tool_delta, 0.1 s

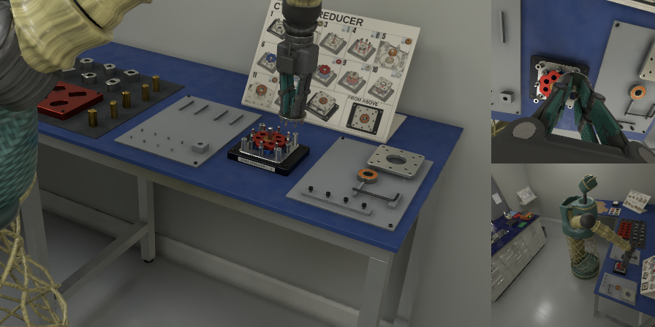R 137 593 1312, 1 100 1, 83 0 -56, 16. Base. Camera 722, 2 50 87, 100 -5 0

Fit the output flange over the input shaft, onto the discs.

R479475499500499504484 B500500500
